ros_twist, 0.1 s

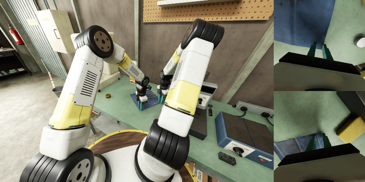R 509 -390 13, 0 0 -100, -99 -16 0, 25. L 474 -192 13, 0 0 -100, -99 -16 0, 26. Camera -51 -23 569, 79 -20 -57, -25 -97 0

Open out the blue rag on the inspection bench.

right_twist: {linear: {x: -0.008, y: 0.002, z: -0.001}, angular: {x: 0.00, y: 0.00, z: 0.00}}
right_gripper: {position: 0.015}
left_twist: {linear: {x: -0.009, y: 0.002, z: 0.000}, angular: {x: 0.00, y: 0.00, z: 0.00}}
left_gripper: {position: 0.016}
